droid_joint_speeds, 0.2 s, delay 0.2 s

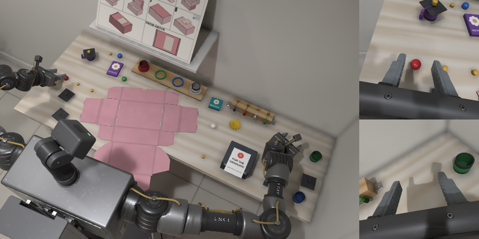R joints 66 78 -70 93 -37 -36 -67, 611 -655 869, 72 -38 -58, -46 -89 0, 64. L joints 77 83 -90 120 -31 -26 -78, 545 449 848, 76 -12 -64, -16 -99 0, 46. Torso joints 608. Camera -146 -412 2138, 46 16 -87, 38 -93 3

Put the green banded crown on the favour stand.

[-0.10, -0.06, -0.01, -0.54, 0.24, 0.20, -0.19, 0.42, 0.00, 0.00, 0.00, 0.00, 0.01, 0.00, 0.00, 0.58, 0.000]
